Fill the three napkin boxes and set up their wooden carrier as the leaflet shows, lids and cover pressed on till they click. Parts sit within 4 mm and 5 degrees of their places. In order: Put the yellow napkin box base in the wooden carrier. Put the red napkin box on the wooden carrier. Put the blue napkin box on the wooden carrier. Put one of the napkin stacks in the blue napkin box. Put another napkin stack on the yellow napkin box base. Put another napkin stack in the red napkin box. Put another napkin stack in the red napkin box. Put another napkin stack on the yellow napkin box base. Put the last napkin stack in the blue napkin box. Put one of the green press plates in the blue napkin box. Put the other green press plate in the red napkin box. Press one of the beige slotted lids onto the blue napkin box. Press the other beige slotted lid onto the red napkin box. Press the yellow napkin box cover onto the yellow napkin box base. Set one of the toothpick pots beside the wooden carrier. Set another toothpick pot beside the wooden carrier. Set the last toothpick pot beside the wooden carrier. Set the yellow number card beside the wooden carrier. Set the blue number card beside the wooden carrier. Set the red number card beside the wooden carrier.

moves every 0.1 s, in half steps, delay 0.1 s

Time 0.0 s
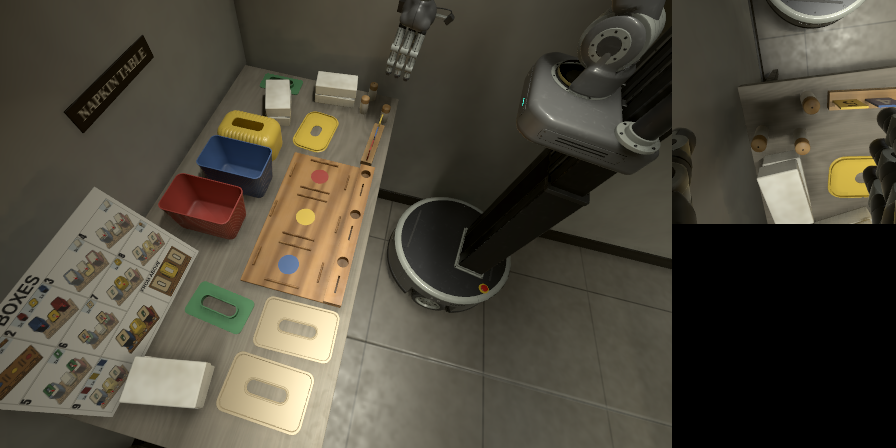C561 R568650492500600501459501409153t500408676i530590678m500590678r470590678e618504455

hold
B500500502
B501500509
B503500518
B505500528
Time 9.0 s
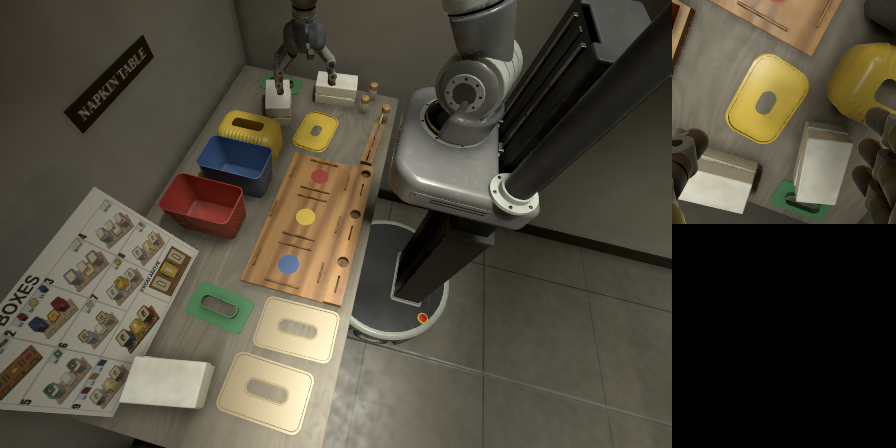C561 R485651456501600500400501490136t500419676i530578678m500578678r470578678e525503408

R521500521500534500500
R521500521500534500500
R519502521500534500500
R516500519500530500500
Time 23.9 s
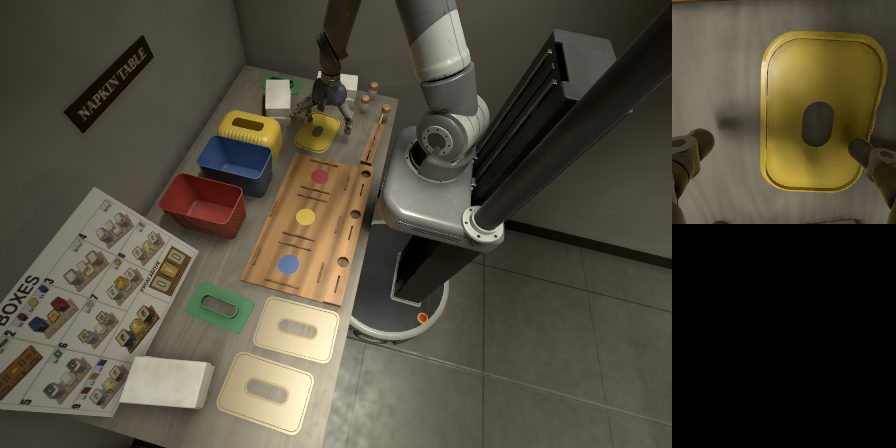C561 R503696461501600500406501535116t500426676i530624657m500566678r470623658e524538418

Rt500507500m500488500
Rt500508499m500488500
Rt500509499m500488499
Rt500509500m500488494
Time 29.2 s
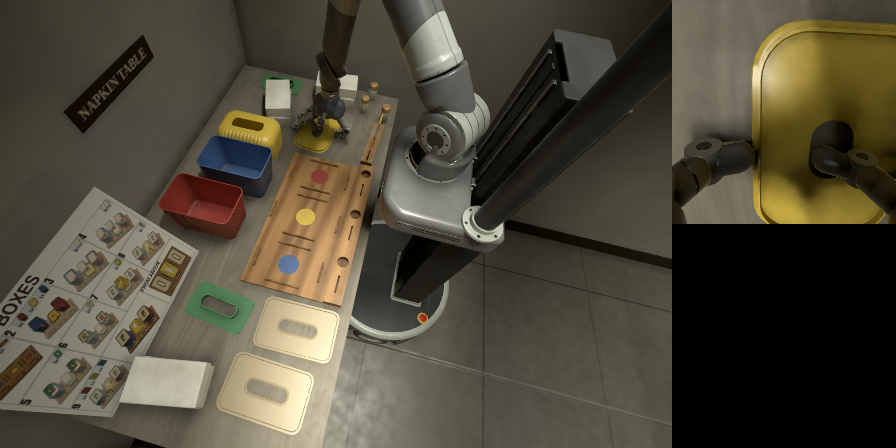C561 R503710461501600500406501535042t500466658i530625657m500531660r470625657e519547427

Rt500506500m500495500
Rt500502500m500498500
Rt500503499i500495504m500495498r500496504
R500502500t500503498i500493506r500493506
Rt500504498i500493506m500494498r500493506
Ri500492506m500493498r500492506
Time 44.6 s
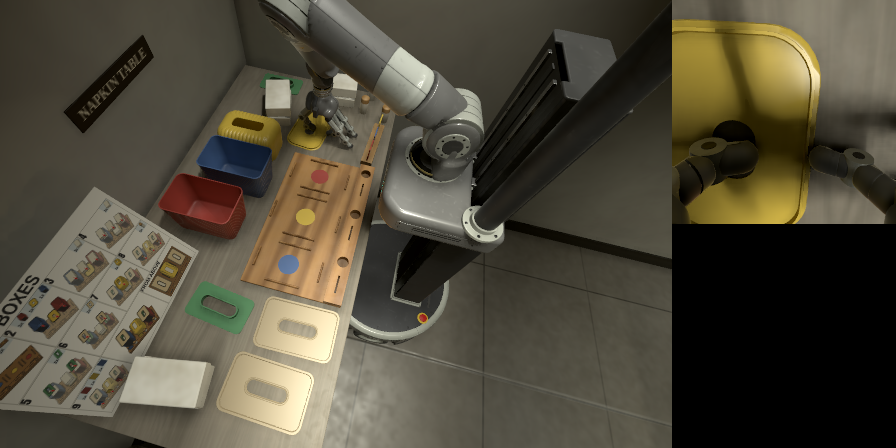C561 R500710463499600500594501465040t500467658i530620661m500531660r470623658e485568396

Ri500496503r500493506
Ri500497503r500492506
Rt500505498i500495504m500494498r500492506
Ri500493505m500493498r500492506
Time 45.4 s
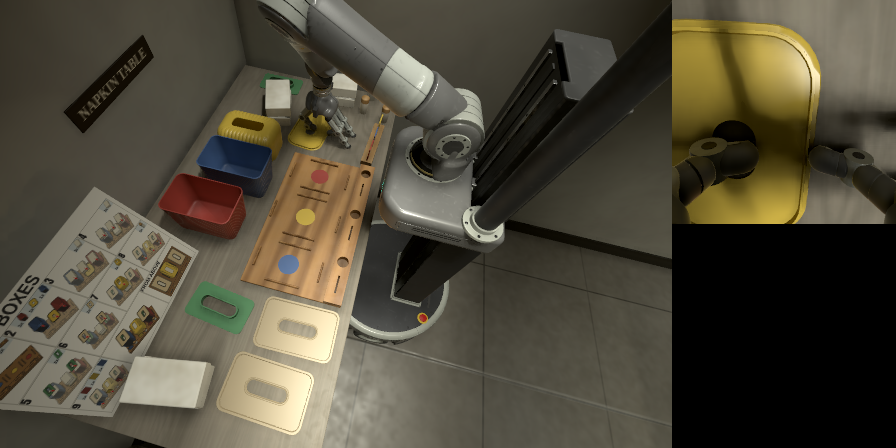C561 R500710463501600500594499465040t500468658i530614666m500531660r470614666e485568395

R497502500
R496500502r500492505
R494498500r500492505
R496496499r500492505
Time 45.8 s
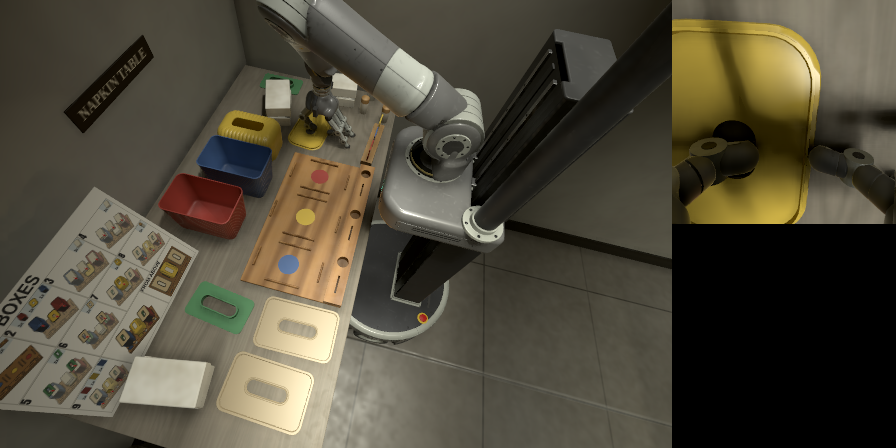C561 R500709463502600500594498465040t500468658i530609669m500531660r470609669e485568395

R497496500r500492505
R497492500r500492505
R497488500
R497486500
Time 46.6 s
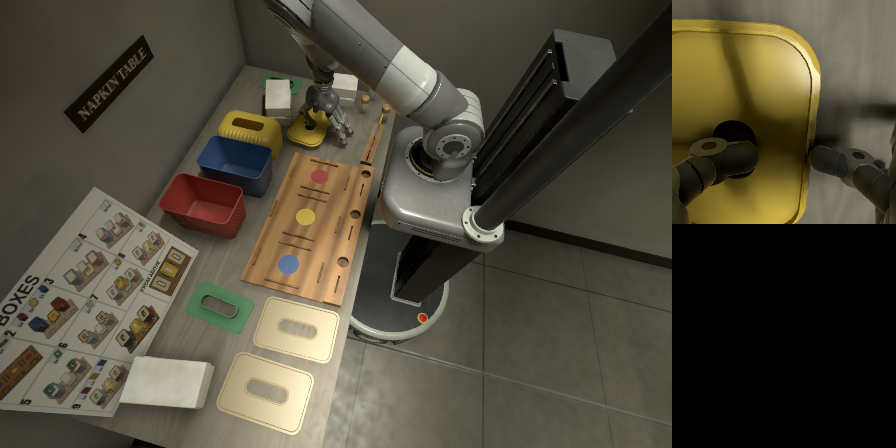C561 R500704463499600500594501465040t500468658i530604673m500531660r470600675e487564394

R500486500
R500490500
R500492500
R500494500
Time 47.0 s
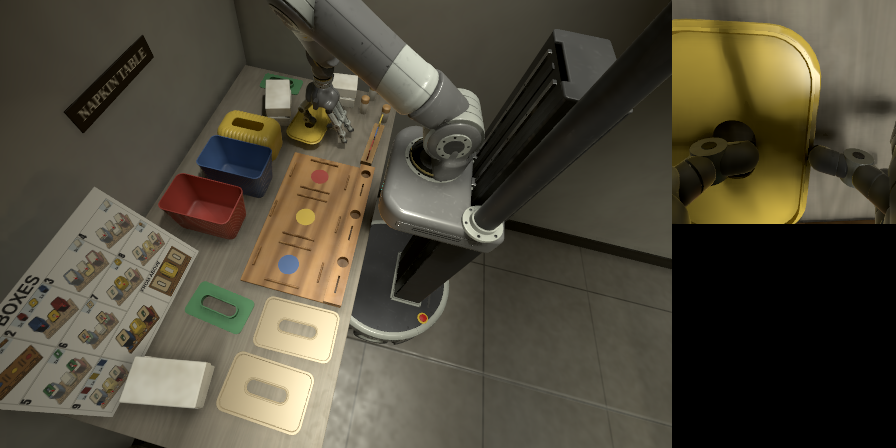C561 R500701463499600500594501465040t500468658i530604673m500531660r470600675e488562393

hold
hold
hold
R504492490500496500500
R508484475500490500500
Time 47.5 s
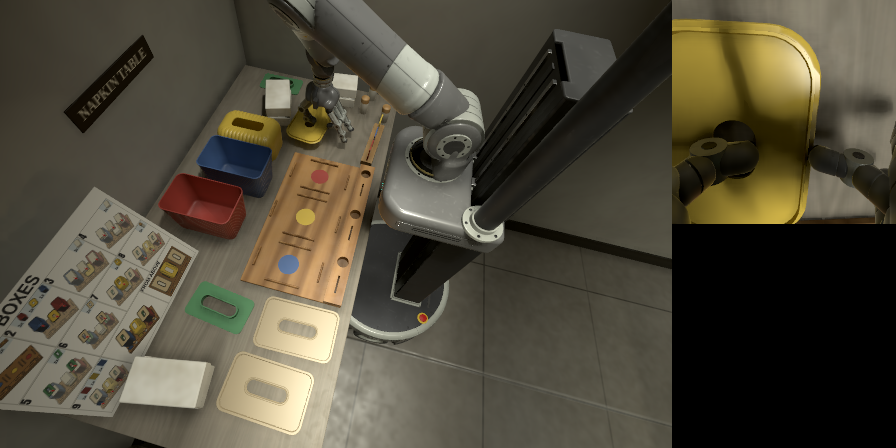C561 R500701463499600500594501465040t500468658i530604673m500531660r470600675e488561392

R513476458500484500500
R515474446500478500500
R514476444500472500500
R510482445500470500500
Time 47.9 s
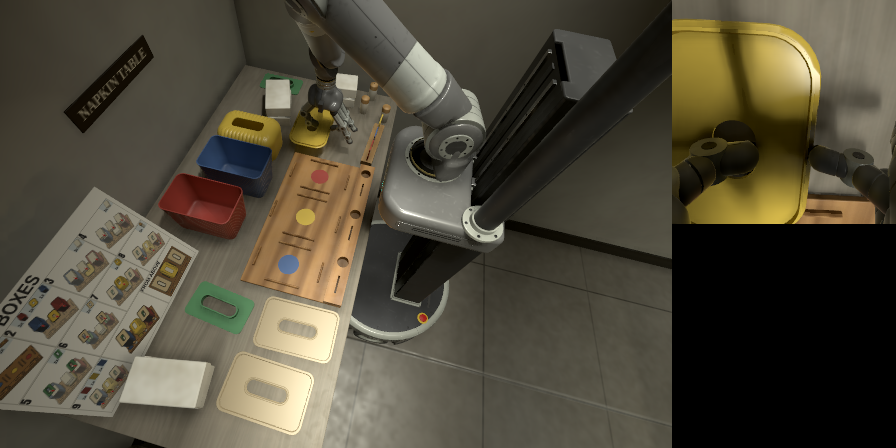C561 R503695452499600501598501482040t500468658i530604673m500531660r470600675e495551385

R506490450500470500500
R504496456498468499500
R503498460498468499500
R503498460498468499500
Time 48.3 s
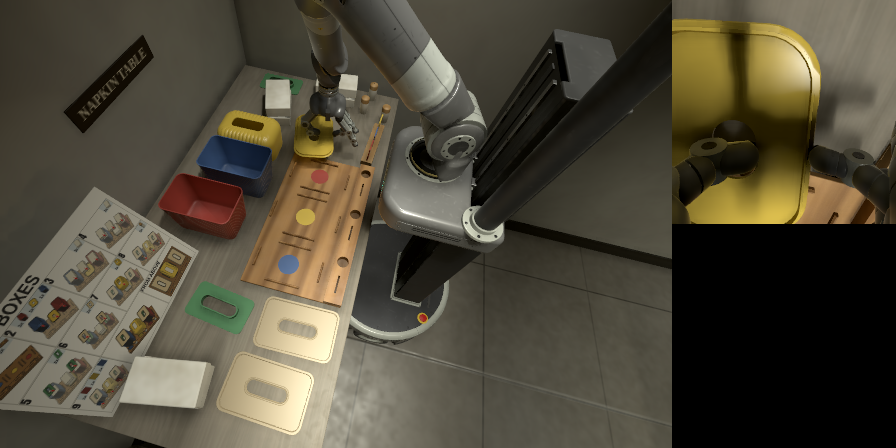C561 R504693442499600500600501507040t500468658i530604673m500531660r470600675e500544380

R503498460500470500500
R501498459500470500500
R501498459497468500500
R503498460497468500500
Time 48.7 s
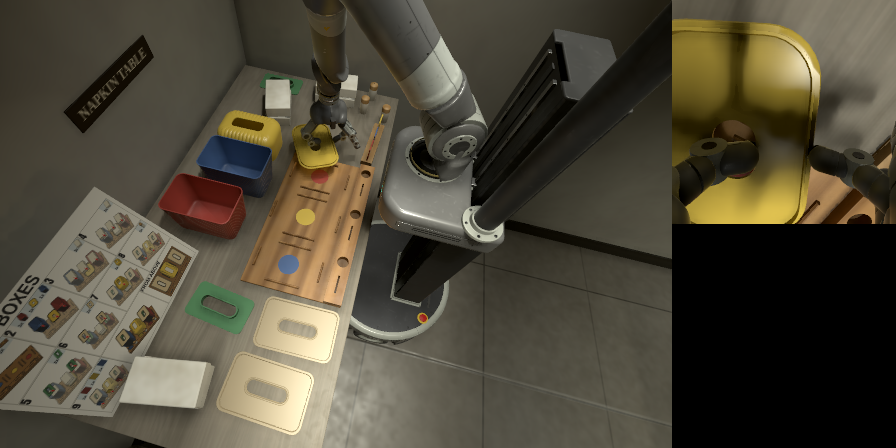C561 R504693434499600500596501528040t500468658i530604673m500531660r470600675e504541378

R503498460500470500500
R503498457500468500500
R500498457500468500500
R495498456500470500500
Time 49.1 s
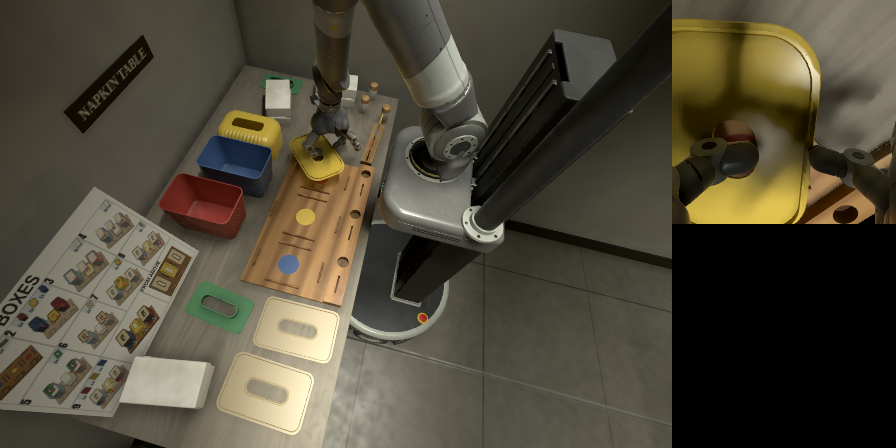C561 R504692424499600500585501553040t500468658i530604673m500531660r470600675e510535375

R494500449500470500500
R489500445499468502500
R486500443497468500500
R481500439498468499500
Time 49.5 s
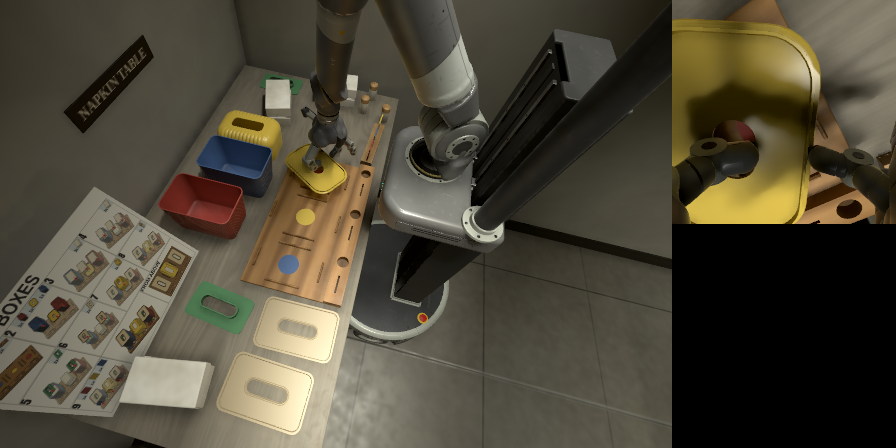C561 R502692412499600499569501572040t500468658i530604673m500531660r470600675e515532371

R477500432500468500500
R477502429500470500500
R477502432500470500500
R475502431499468502500
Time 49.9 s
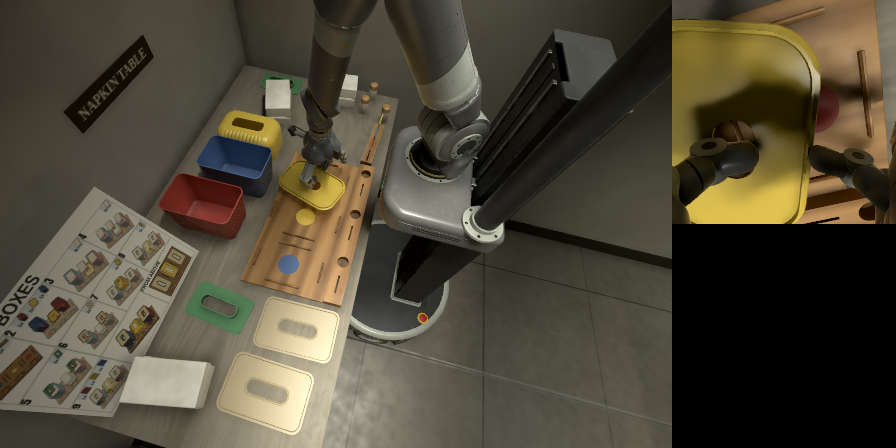C561 R496693397500600500549501587040t500468658i530604673m500530660r470600675e517532362

R475502431499468502500
R477504435499470502500
R482514447497476500500
R488524465498484499500
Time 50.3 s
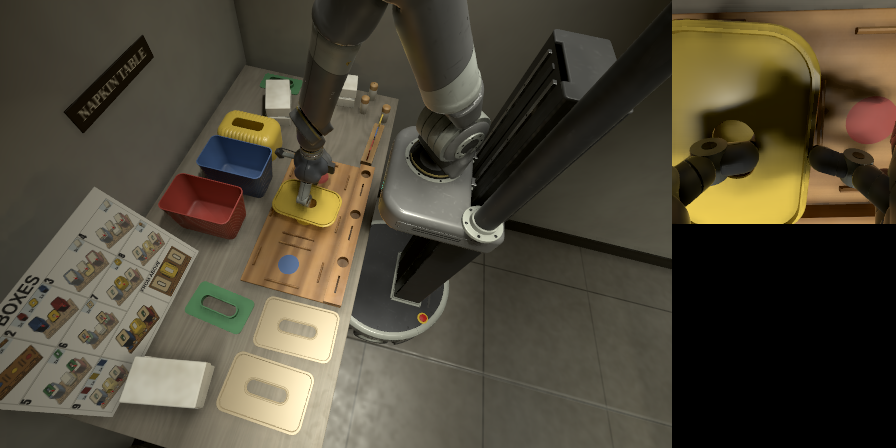C561 R491695383499600499528501596040t500468658i530604673m500530660r470600675e518532356

R493524483
R498520496
R500510500499500502500
hold
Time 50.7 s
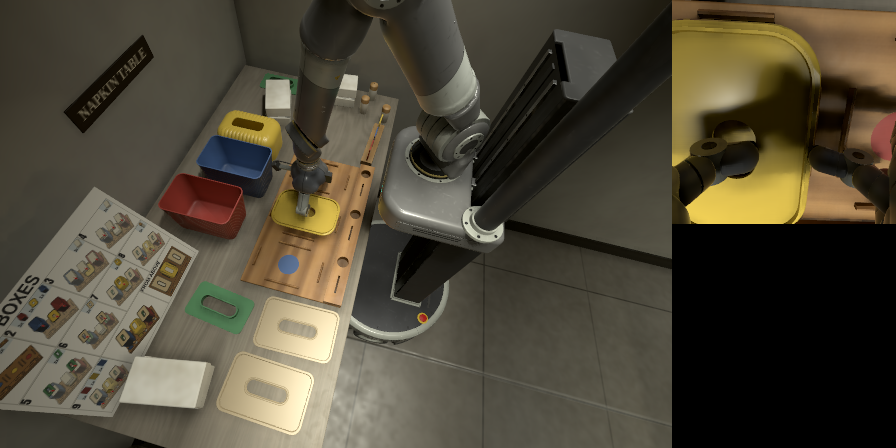C561 R490699381500600499525501597040t500468658i530604673m500530660r470600675e514535357

hold
hold
hold
R500502500
R500506500
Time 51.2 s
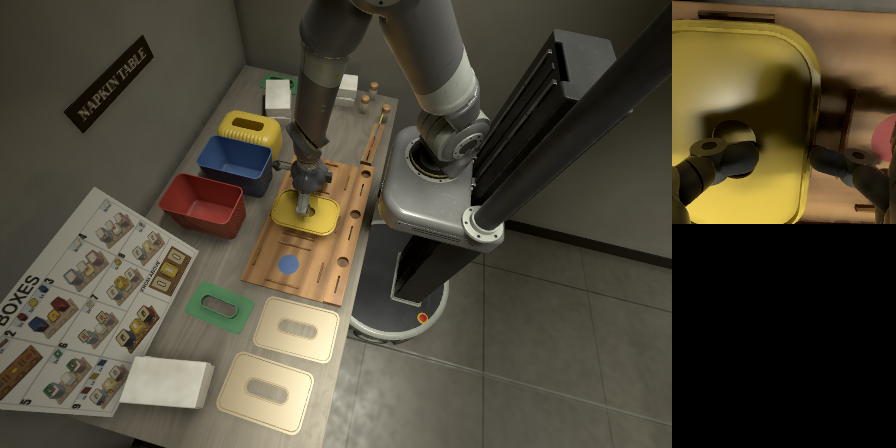C561 R490699381500600499525501597040t500468658i530604673m500530660r470600675e514535357

R497508500
R497510500
R498510499
R498510499
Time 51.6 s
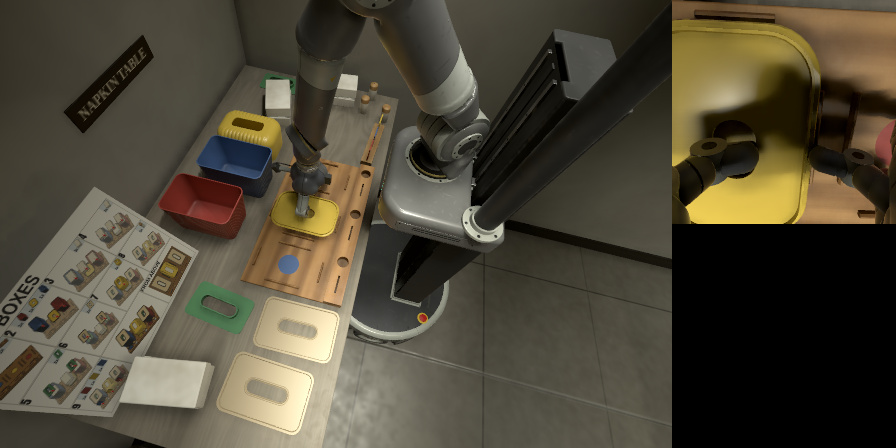C561 R490702380500600499525501597040t500468658i530604673m500530660r470600675e511537358

R497510500
R500510500
R500510500
R500510500
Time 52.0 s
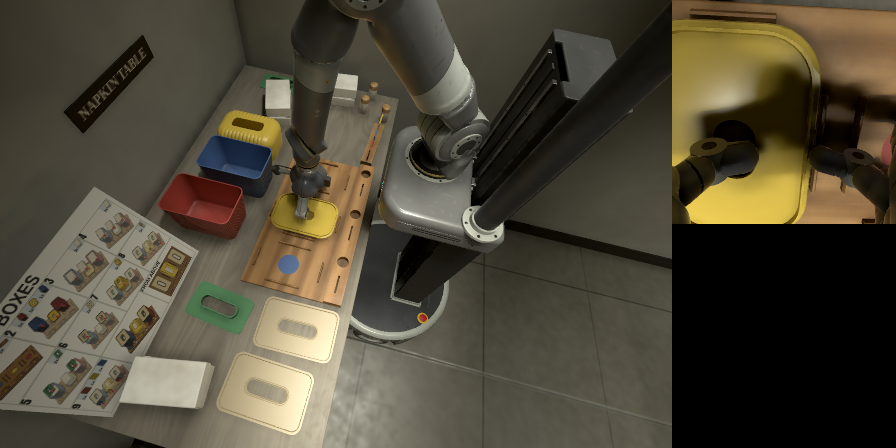C561 R489704380500600499525501597040t500468658i530604673m500530660r470600674e509538360

R501510498
R501510498
R499498502497500500500
hold
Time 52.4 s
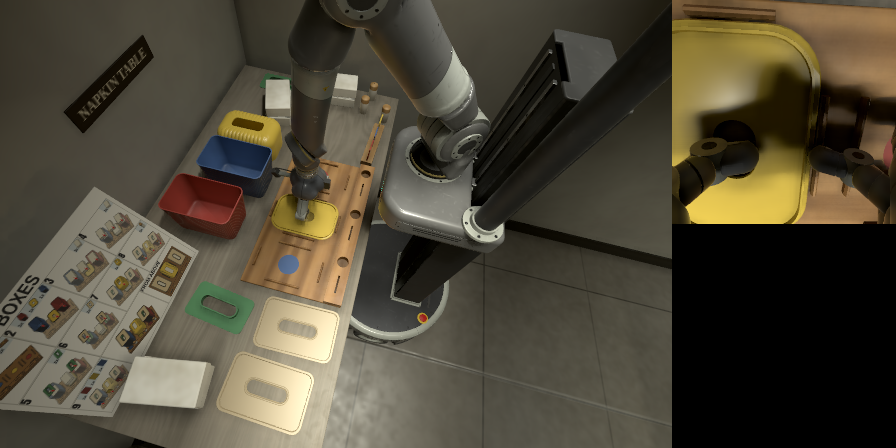C561 R490705381501600502525498597040t500468658i530604673m500530660r470602674e508539356

hold
R500498500
hold
hold
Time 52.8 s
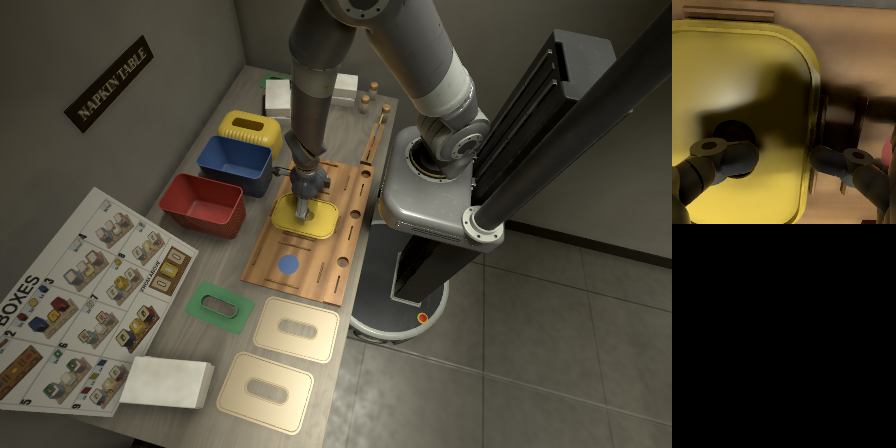C561 R490704381501600501525499597040t500468658i530604673m500530660r470602674e508539358

R500500500496500502500
R500504500t500504499i500505497m500494498r500499500
Rt500501499i500501499m500498499
R500504497t500499500i500499500m500501500r500500501
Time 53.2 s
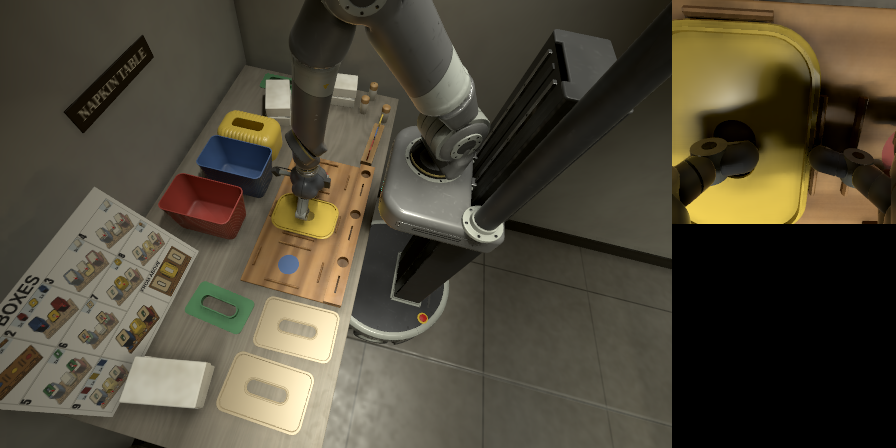C561 R490705381500600501525499597040t500467658i530607671m500530660r470602673e508539358

Rt500497500i500501500m500502500r500498501
Rt500496500i500505497m500504500r500498501
Ri500498502
Ri500499501m500503501r500500501
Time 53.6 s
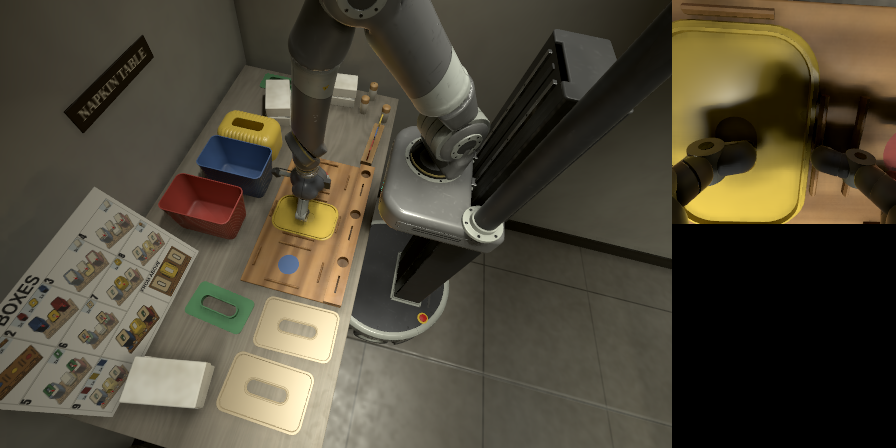C561 R490705380500600501525499597045t500464658i530609669m500533660r470605671e508539358

Rm500503501
Rt500499500i500498501
Rm500503501r500500499
Ri500497502r500501499
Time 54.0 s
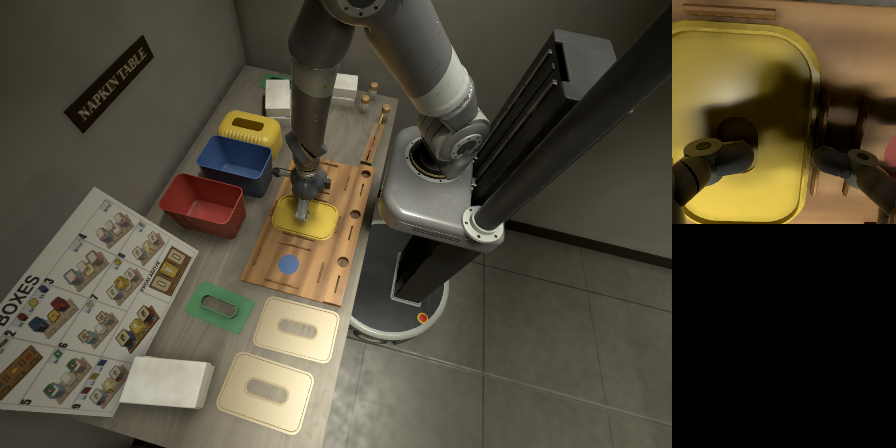C561 R490705380500600500525500597047t500463658i530608670m500534660r470607671e508539359

R499498502i500498501r500499500
R499484502i500497502r500496502
R497466500i500498501m500503501
R494446498i500505497m500499500r500502499
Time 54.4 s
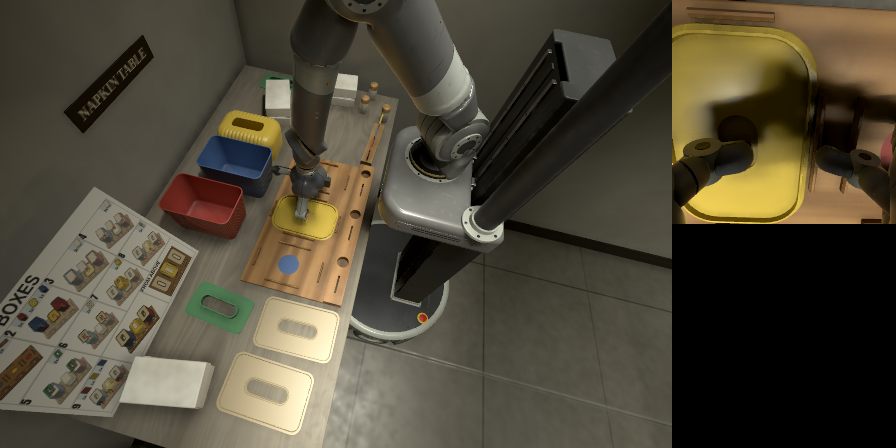C561 R489701381500600499525501597050t500463658i530603674m500536661r470604672e511537358

R493430496i500512492r500512492
R480424493i500517488m500498499r500515489
R465422488i500511492r500514490
R451426484r500510493
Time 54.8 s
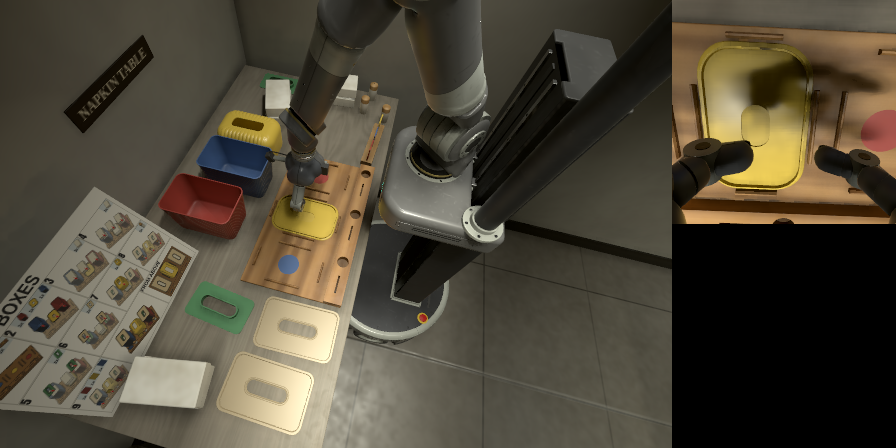C561 R485685379499600498525502597049t500463658i530617664m500535660r470619662e527529351

R439430482i500505495r500505496
R429440481i500505495r500502498
R419452480r500502498
R411466481i500503497
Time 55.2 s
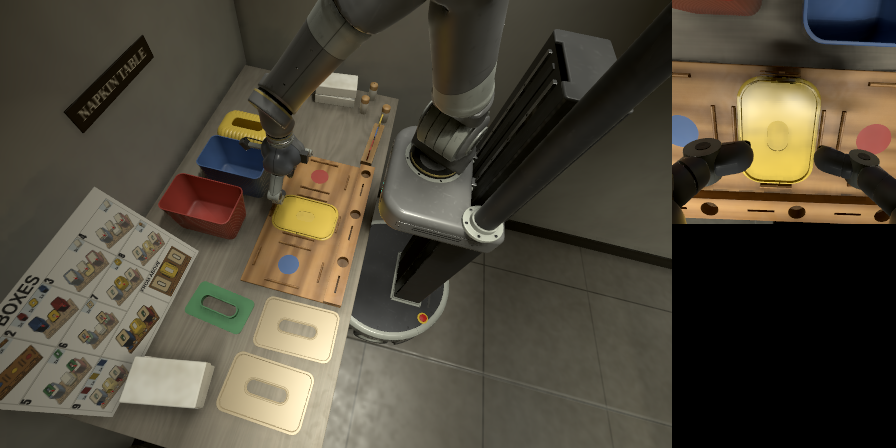C561 R470671375500600499525501597048t500463658i530618663m500535660r470624658e531528347

R408478484i500503497
R408486487
R407492488i500505496
R406496490i500506495
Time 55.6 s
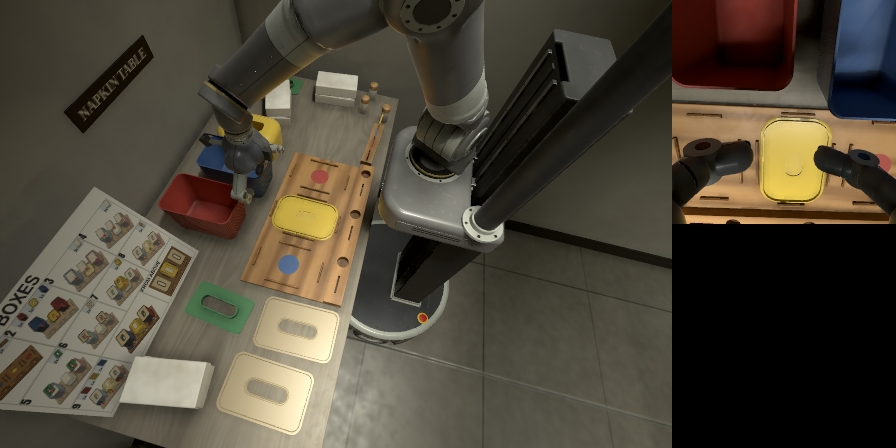C561 R449668372500600499525501597048t500463658i530616665m500535660r470625657e521535342

R407498488
R406498490i500505496
R409498490497498503500i500505496
R420498492i500505496
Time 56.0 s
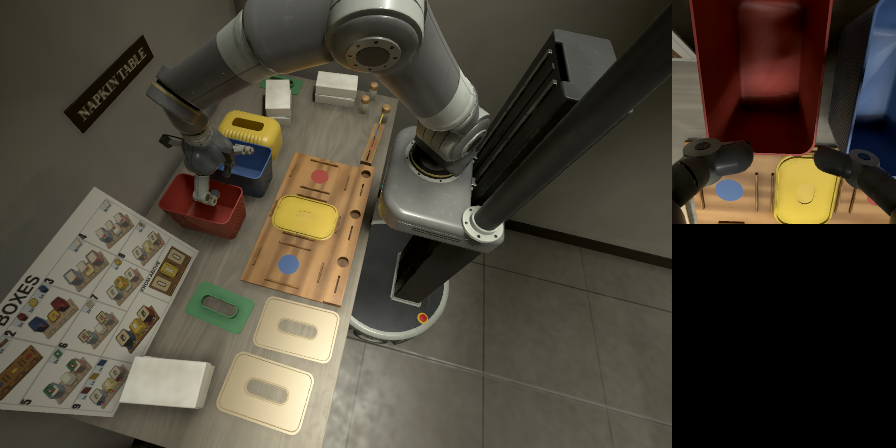C561 R428667369501600499525501597048t500463658i530621661m500535660r470625657e508545340

R434498493i500504496
R453498496500500503500
R473500498i500503497
R487498499i500505496
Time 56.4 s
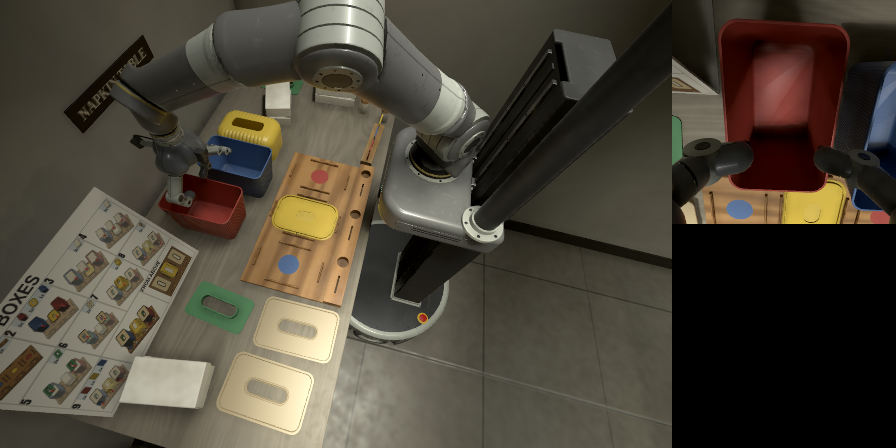C561 R417667368500600499524501597048t500463658i530621660m500535660r470625657e502551341

hold
R500500500i500503497
hold
hold
Rt500495506i500496504m500506506r500496504
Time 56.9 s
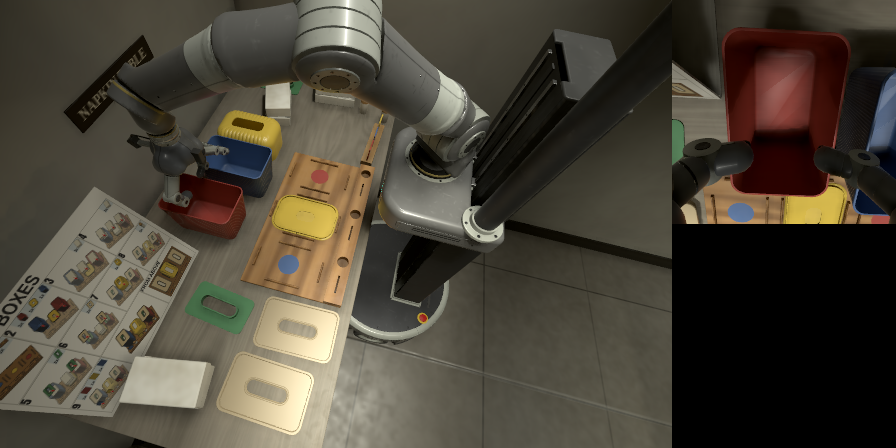C561 R417667368499600498524502597048t500463658i530625657m500535660r470625657e502551341

Rt500481516i500486511m500522516r500486511
Rt500463519i500477516m500541518r500474517
Rt500457512i500471516m500544510r500476515
Rt500467504i500479511m500527503r500480510
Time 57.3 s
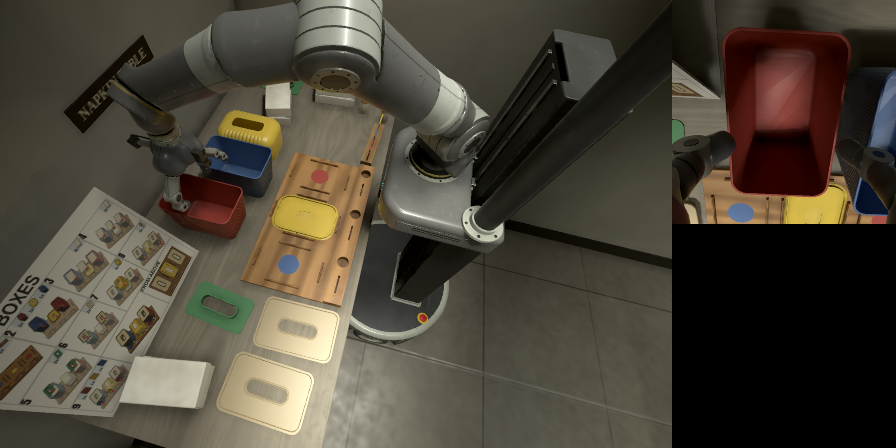C561 R417667368499600498524502597124t500429678i530602672m500576679r470602673e502551341

Rm500510500
Rt500491498m500506499
Rt500494498
Rt500500498i500496500m500498499r500495500
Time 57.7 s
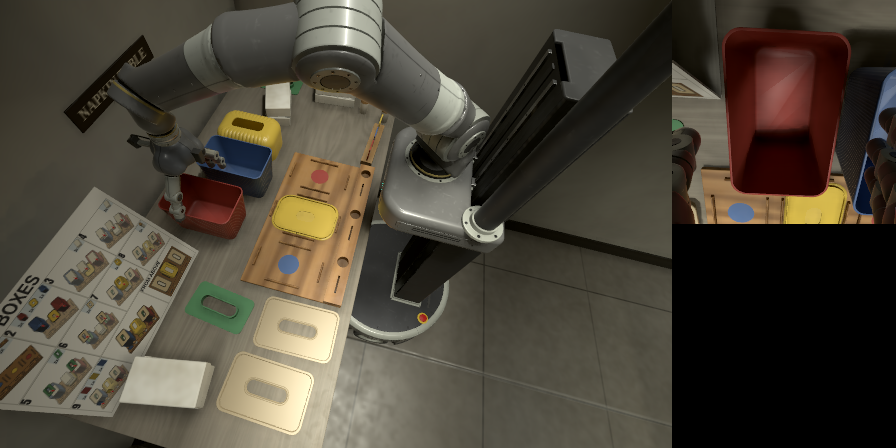C561 R417667368499600498524502597153t500411677i530591678m500588679r470591677e502551341

R500504500t500510499i500488500m500489499r500487500
R500508500t500502501i500499501m500499501r500498501e497508492
R500514500t500501500i500499500m500499500r500498500
R500518500t500502500i500496500m500496500r500496500
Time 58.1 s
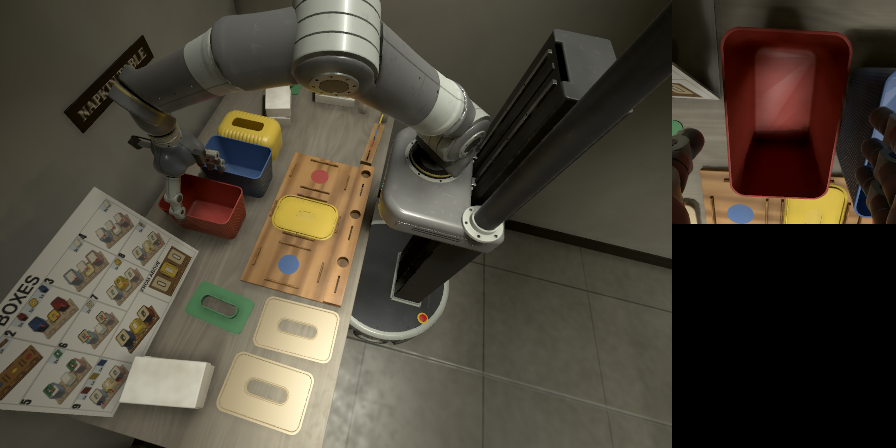C561 R417669368499600498524502597149t500413677i530586679m500585679r470585678e501553340

R500522500t500503499i500497499m500496499r500496499
R500526500t500503499i500497499m500497499r500497499
R500530500t500503500i500497500r500499500
R500532500t500502501i500499501m500498501r500498501
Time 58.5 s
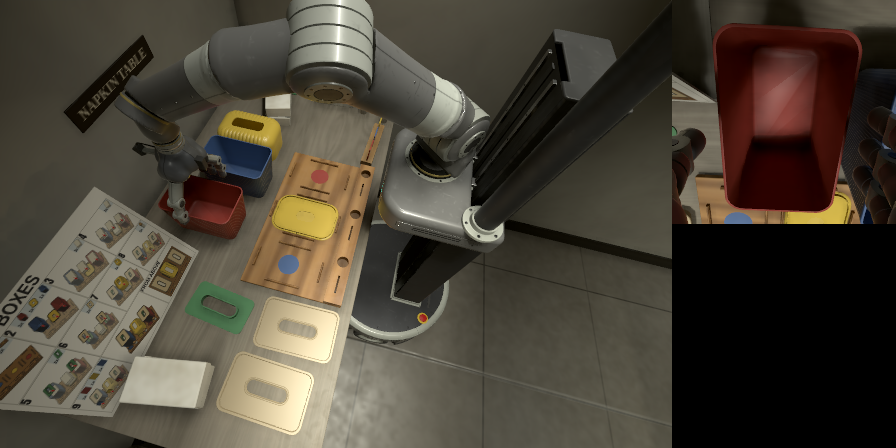C561 R417675367500600498524502597138t500417676i530580678m500579678r470579678e499555339

R499532502t500501500i500498500m500499500r500499500
R500528500t500501500i500499500m500499500r500498500
R500522500t500504501i500497500m500497500r500497500
R500518500t500501500i500500499m500501500r500501500
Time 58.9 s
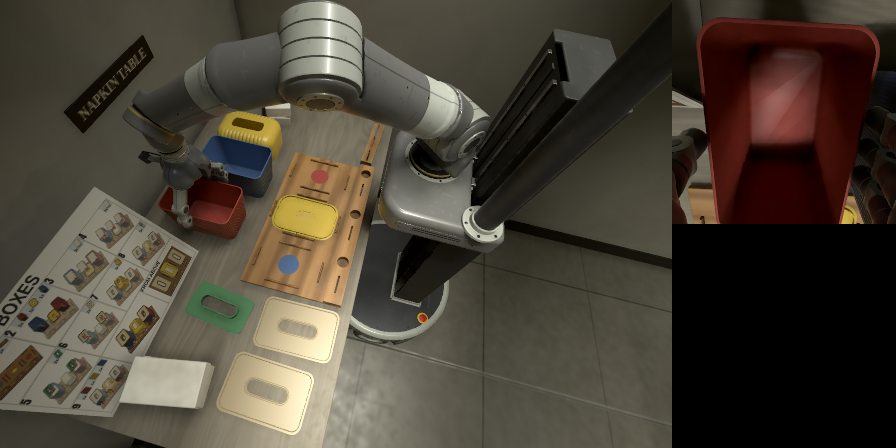C561 R417681368499600498524502597135t500419677i530578679m500577678r470577678e497558339

R501514498t500500499
R501510498i500501500
hold
hold
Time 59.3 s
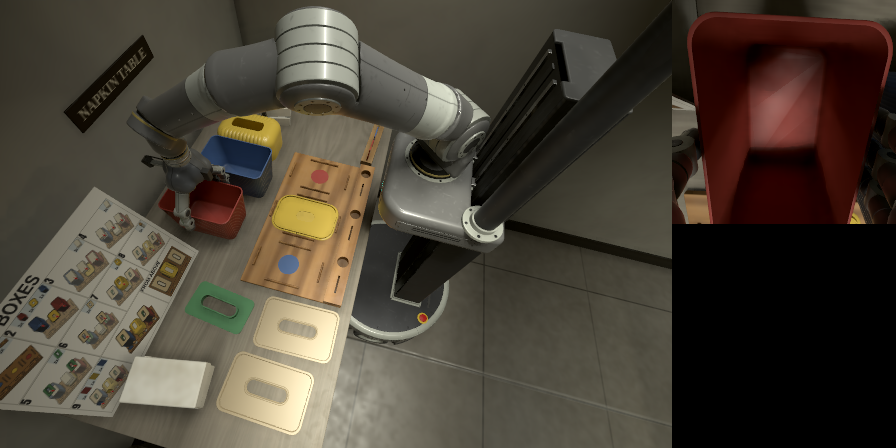C561 R417683367499600498524502597136t500419676i530579678m500579678r470579678e496559339

R499500502
hold
Rt500504500i500497500m500497500r500497500
Rt500506500i500496500m500495500r500495500
Ri500496500r500495500
Ri500496500m500495500r500495500
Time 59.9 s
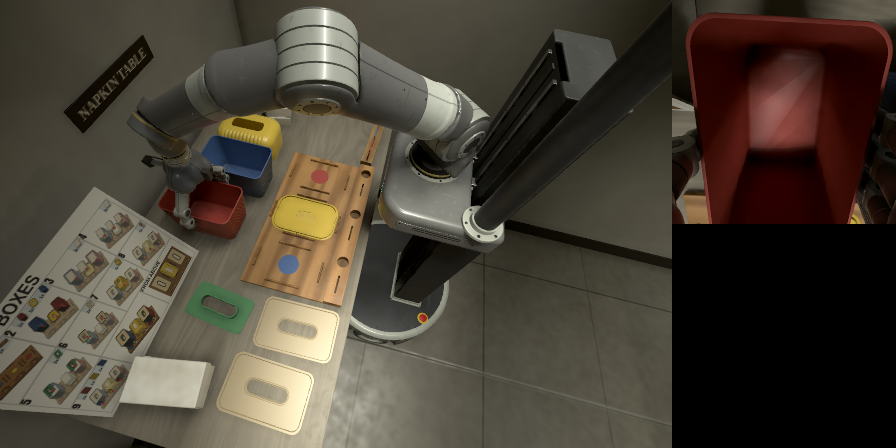C561 R417684367499600498524502597128t500424676i530575678m500575678r470575678e496559339

Ri500496500m500495500r500495500
Rt500502500i500496500m500495500r500495500
Rt500503500i500496500m500495500r500495500
Rt500498500i500495500m500499500r500499500
Ri500495500
Rt500503501i500499500m500498500r500498500
Rt500512502i500498501m500495501r500495501
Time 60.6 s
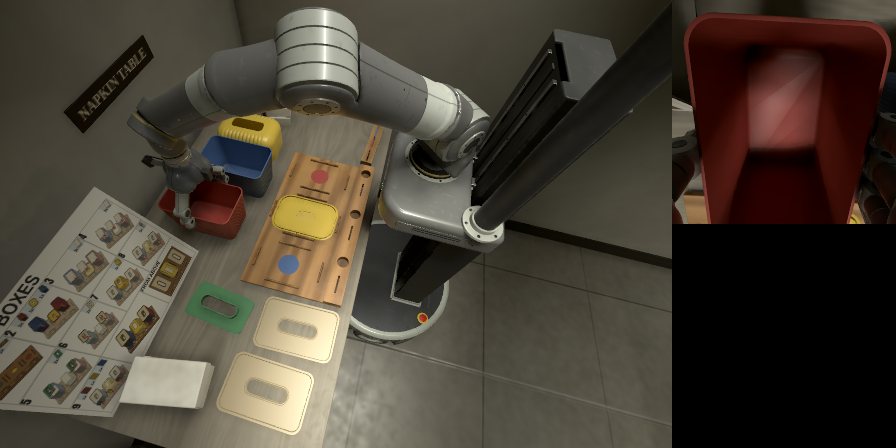C561 R417684368499600498524502597124t500423676i530569678m500570678r470570678e496560339

Rt500518502i500495501m500492501r500492501
Rt500518502i500492501m500491501r500491501
Ri500491501m500489501r500489501
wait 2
R502484501
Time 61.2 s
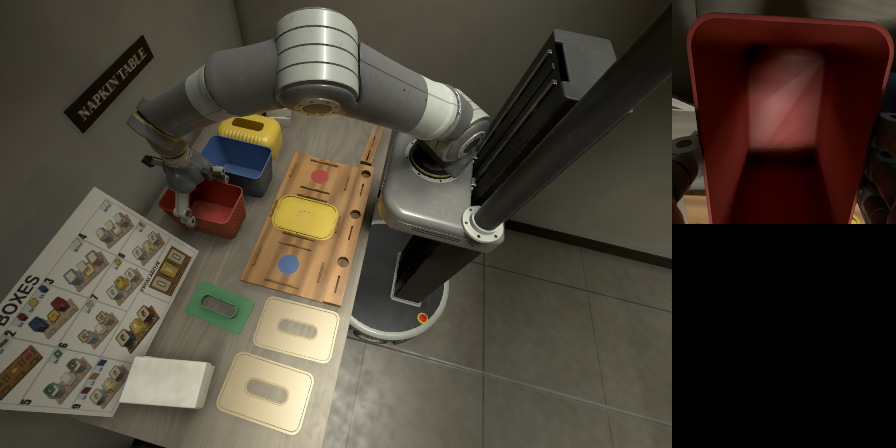C561 R417683367499600498524502597118t500428676i530570678m500569678r470569678e496559339

R503468500
R514452496
R529446491
R554462483
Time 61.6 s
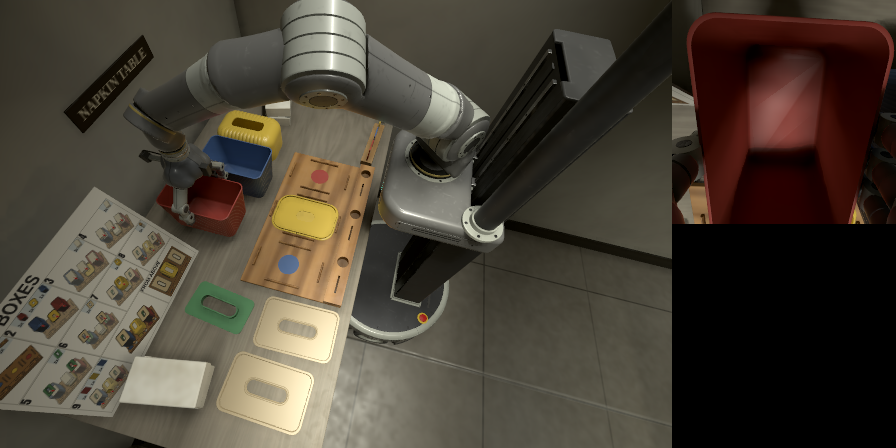C561 R418677367499600498524502597118t500428676i530570678m500569678r470569678e499555339

R578484480
R588494478
R586496480
R588498478
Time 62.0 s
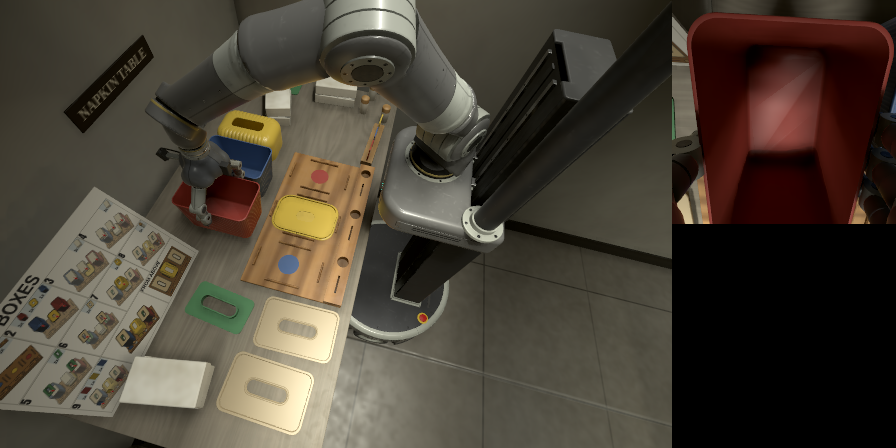C561 R436672363499600498524502597118t500428676i530570678m500569678r470569678e514542337

R588498478
R588496478
R588498478e559468496
R586498480500502497500
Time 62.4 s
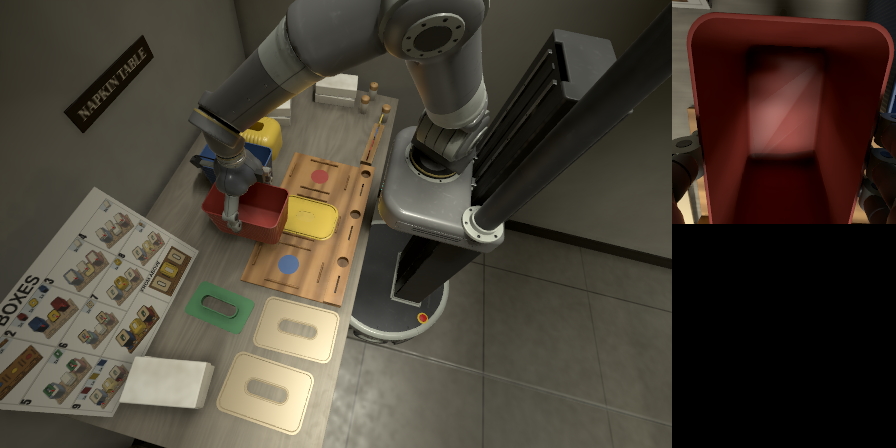C561 R455672358498600498525502597118t500428676i530570678m500569678r470569678e528533337

R587498485
R585498505501500498500
R581498525
R569500546
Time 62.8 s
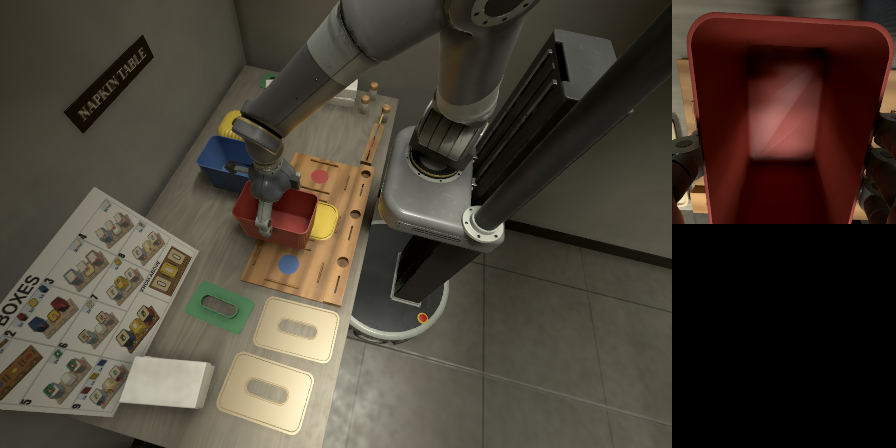C561 R472672356499600498525502597118t500428676i530570678m500569678r470569678e538528340

R553500564
R540500579
R532502586
R526502586
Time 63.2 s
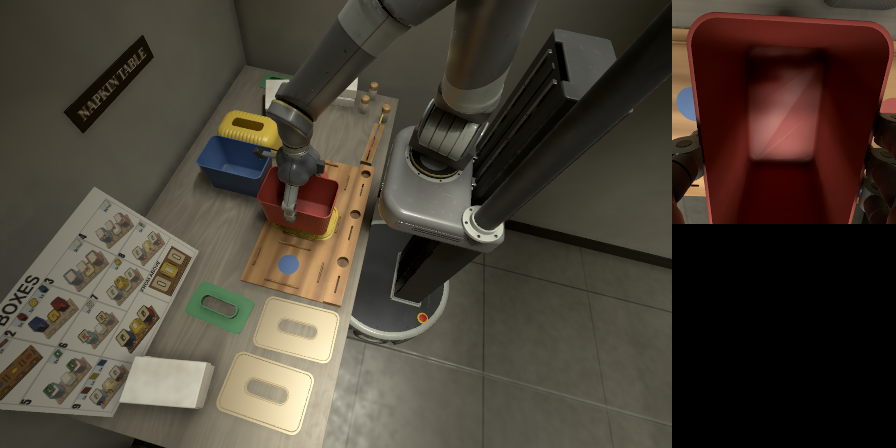C561 R485672370499600498525502597118t500428676i530570678m500569678r470569678e543522351

R524502585
R527500585
R529500586
R527500585
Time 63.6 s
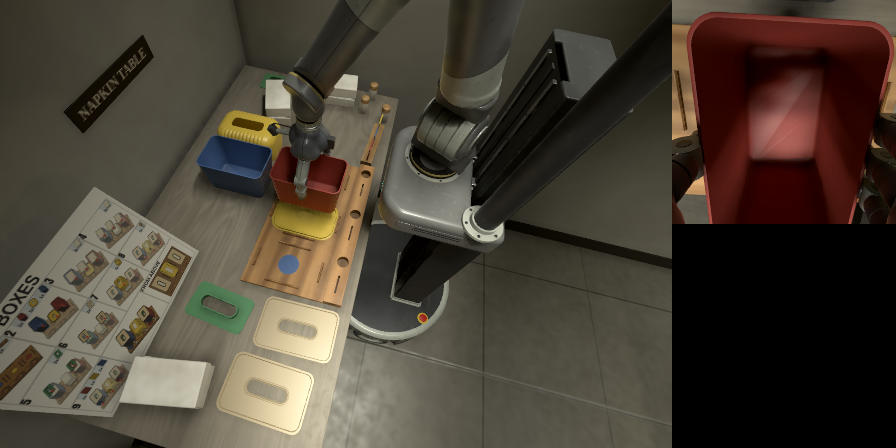C561 R492672391499600498525502597118t500428676i530570678m500569678r470569678e541521361

R526502580
R520506568
R515510553
R508516531
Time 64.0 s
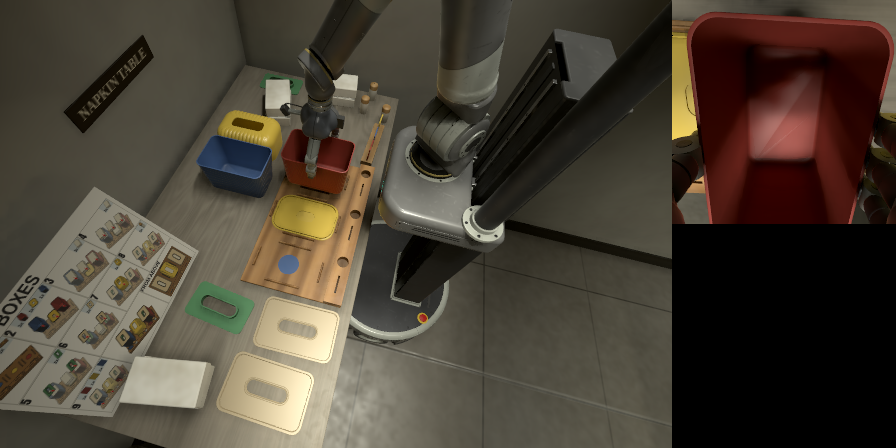C561 R497673407499600498525502597118t500428676i530570678m500569678r470569678e537522367

R502518513
R500512503
hold
hold
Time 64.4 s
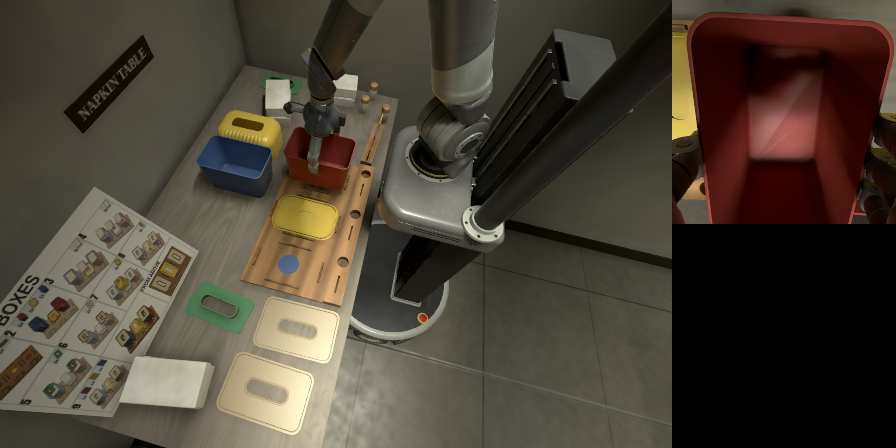C561 R498676410500600498525502597118t500428676i530570678m500569678r470569678e533523367

hold
hold
R500502500
R500506500
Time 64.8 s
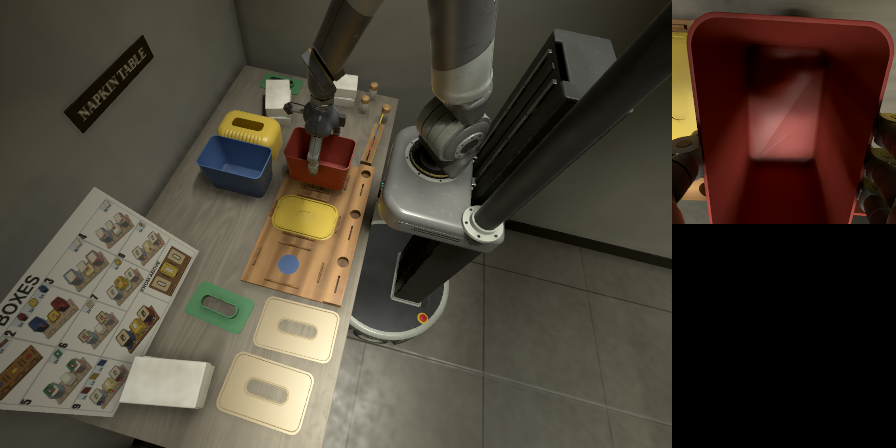C561 R498676410499600499525501597118t500428676i530570678m500569678r470569678e533523367

R499508502
R499506502
R499506502
R500508500
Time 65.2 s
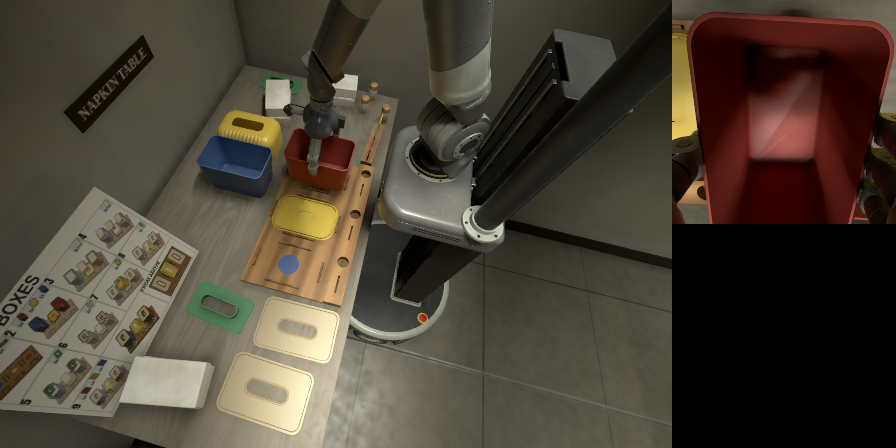C561 R497678411499600499525501597118t500428676i530570678m500569678r470569678e530524368

R500508500
R502508501
R502508501
R500506500
